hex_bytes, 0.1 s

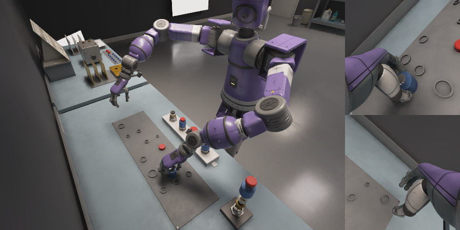R -297 627 851, 1 100 0, -72 1 -69, 50, tips 15 14 124, 24 80 126, 7 79 126, -10 40 66. L -19 755 494, 0 100 0, 97 0 24, 48, tips 15 -15 125, 24 -78 125, 6 -78 125, -10 -40 66. Base. Camera 789, -1 65 76, 100 2 0

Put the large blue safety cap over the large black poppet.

80080080080080080079B800800800800800800800800800800800800800800800800800800960800800800800813800800814800800800800800800800
